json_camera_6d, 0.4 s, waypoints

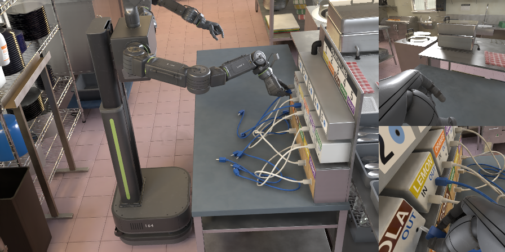R 427 -147 1931, 78 33 53, 0 85 -53, 6, tips 16 25 105, 14 49 106, 6 38 53, -8 37 47, -18 35 43. L 165 -484 2420, 47 88 -2, -78 41 -48, 17, tips 13 -19 104, 13 -60 105, 5 -37 62, -8 -34 56, -18 -33 50. Base. Camera 1178, -9 -83 -55
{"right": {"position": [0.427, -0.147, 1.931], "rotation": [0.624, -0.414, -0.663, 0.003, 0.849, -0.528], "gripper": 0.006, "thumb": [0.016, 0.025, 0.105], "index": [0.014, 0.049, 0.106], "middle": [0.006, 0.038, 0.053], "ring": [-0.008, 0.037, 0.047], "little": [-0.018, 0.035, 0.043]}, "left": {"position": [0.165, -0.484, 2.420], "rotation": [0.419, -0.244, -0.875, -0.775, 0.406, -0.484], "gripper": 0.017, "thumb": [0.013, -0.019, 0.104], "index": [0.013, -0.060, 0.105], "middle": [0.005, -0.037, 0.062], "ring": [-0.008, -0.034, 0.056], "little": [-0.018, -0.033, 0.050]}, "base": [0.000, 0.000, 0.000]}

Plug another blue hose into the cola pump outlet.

{"right": {"position": [0.427, -0.147, 1.931], "rotation": [0.624, -0.413, -0.663, 0.002, 0.850, -0.527], "gripper": 0.000, "thumb": [0.017, 0.040, 0.100], "index": [0.015, 0.034, 0.101], "middle": [0.006, 0.038, 0.053], "ring": [-0.008, 0.036, 0.047], "little": [-0.018, 0.034, 0.043]}, "left": {"position": [0.165, -0.484, 2.420], "rotation": [0.419, -0.242, -0.875, -0.775, 0.406, -0.483], "gripper": 0.017, "thumb": [0.013, -0.019, 0.104], "index": [0.013, -0.059, 0.105], "middle": [0.005, -0.037, 0.062], "ring": [-0.008, -0.034, 0.056], "little": [-0.018, -0.033, 0.051]}, "base": [0.000, 0.000, 0.000]}
